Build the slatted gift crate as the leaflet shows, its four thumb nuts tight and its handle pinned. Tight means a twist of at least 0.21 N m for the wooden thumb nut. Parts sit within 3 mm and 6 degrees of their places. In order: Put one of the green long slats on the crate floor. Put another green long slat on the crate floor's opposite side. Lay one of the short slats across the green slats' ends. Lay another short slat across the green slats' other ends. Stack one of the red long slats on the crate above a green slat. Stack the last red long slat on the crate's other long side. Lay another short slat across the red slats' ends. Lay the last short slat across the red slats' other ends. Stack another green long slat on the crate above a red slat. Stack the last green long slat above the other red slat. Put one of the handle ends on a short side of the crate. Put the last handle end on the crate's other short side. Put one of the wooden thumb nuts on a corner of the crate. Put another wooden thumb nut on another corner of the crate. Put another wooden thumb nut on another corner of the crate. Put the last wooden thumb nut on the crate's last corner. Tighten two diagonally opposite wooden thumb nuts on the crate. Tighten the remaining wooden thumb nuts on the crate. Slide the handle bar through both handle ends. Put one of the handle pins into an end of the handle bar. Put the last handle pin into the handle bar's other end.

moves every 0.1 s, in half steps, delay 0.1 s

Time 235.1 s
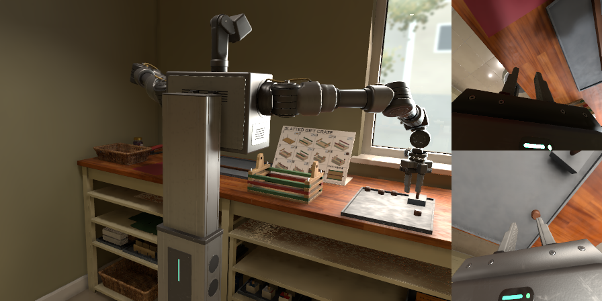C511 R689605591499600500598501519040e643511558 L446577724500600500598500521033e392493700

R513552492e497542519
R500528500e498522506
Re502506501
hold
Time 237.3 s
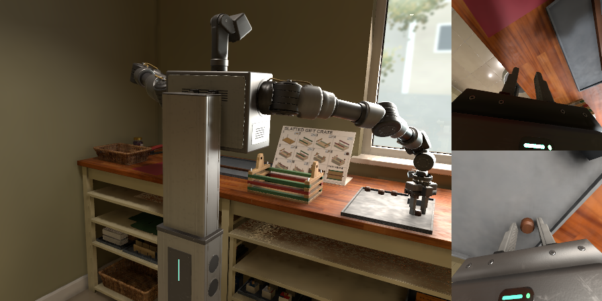C511 R694625588500600500598500522040e640528567 L446578724500600500598500521033e392493701

hold
R500500500
hold
hold
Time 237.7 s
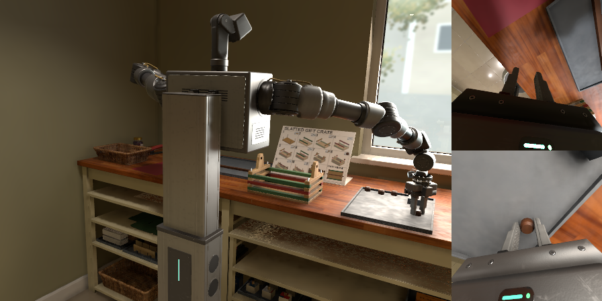C511 R694625588500600500598500522030e640528568 L446578724500600500598500521033e392493701

hold
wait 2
R490482508
R475464519
R449450540
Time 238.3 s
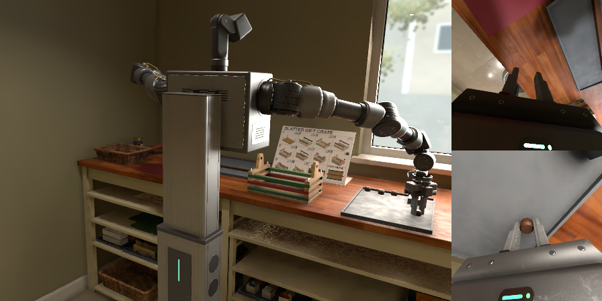C511 R694625589500600500598500522026e640527567 L446578724500600500598500521033e392493701

R426448557
R413450572
R412454578
R408458580
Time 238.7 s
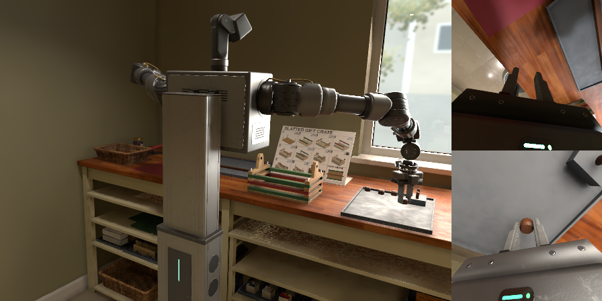C511 R681615598501600500598499522026e643518559 L445577724500600500598500521033e392493701

R408458576e501472520
R409460572e497472527
R410466567
R413470562
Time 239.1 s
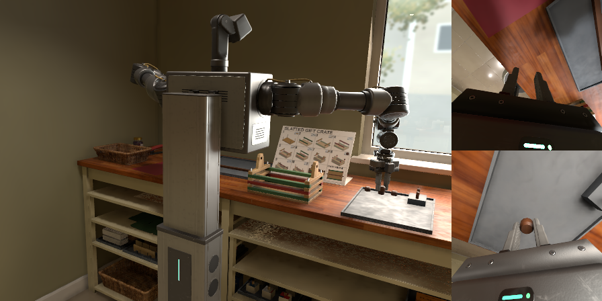C511 R664607613501600500598499522026e643512562 L446578724500600500598500521033e392493701

R416472557
R412468559e492470545
R406466562e486468558
R401462569e481462569
